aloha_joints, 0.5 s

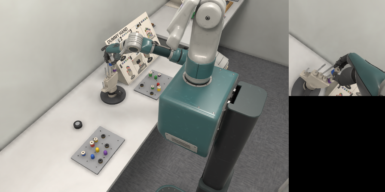R joints 22 49 -19 111 29 -68 31, 581 -283 1004, 21 -5 -98, 98 -2 21, 12, tips 16 43 122, 23 71 127, 3 70 127, -16 134 108, -36 121 89. Torso joints 778. Base. Camera -84 523 1809, 35 -60 -71, -86 -50 0
[0.387, 0.864, -0.328, 1.942, 0.511, -1.192, 0.542, 0.13, 0.016, 0.043, 0.122, 0.023, 0.071, 0.127, 0.003, 0.070, 0.127, -0.016, 0.134, 0.108, -0.036, 0.121, 0.089, 0.778, 0.000, 0.000, 0.000]

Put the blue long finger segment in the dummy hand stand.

[0.342, 0.851, -0.334, 1.913, 0.475, -1.132, 0.544, 0.00, 0.017, 0.047, 0.120, 0.023, 0.069, 0.127, 0.003, 0.067, 0.126, -0.016, 0.134, 0.108, -0.036, 0.120, 0.089, 0.778, 0.000, 0.000, 0.000]
